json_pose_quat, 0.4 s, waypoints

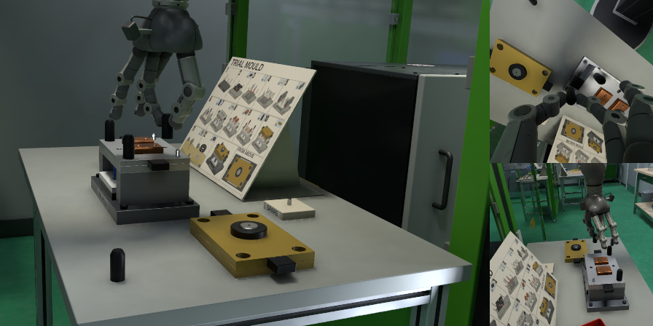R 489 -285 190, 0 0 -100, -35 94 1, 13, tips 0 -20 175, 30 95 176, 0 17 177, -30 96 176. Camera 41 -1190 340, 55 81 -22, 83 -55 5
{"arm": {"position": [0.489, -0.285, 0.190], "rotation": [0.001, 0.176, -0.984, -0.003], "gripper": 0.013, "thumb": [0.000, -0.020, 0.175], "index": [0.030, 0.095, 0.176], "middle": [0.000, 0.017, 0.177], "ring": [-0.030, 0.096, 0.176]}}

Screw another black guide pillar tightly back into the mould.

{"arm": {"position": [0.530, -0.248, 0.173], "rotation": [-0.003, 0.340, -0.940, -0.003], "gripper": 0.000, "thumb": [0.000, -0.003, 0.167], "index": [0.030, 0.094, 0.176], "middle": [0.000, -0.010, 0.165], "ring": [-0.030, 0.094, 0.176]}}
